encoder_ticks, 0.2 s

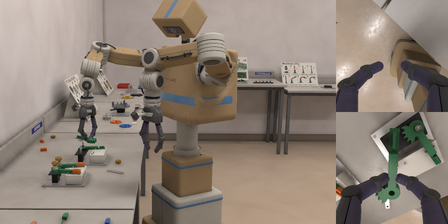R joints 102 7 -112 79 -72 15 -46, 433 -129 125, 0 0 -100, -88 -48 0, 8, tips 0 -12 145, 0 12 145. L joints 123 49 -122 116 -75 16 -101, 350 341 190, -1 0 -100, 27 -96 0, 27, tips 0 22 146, 0 -22 146. Torso joints 523. Base. Camera 983 1628 602, -47 -86 -20, -88 47 1
3211,2132,775,2951,1232,2213,1521,8,0,-12,145,0,12,145,3452,2606,663,3373,1191,2228,899,27,0,22,146,0,-22,146,523,0,0,2048

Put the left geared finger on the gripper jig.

3214,2138,764,2960,1242,2215,1807,0,0,9,134,0,-18,127,3452,2607,663,3374,1191,2228,899,28,0,23,146,0,-22,146,523,0,0,2048
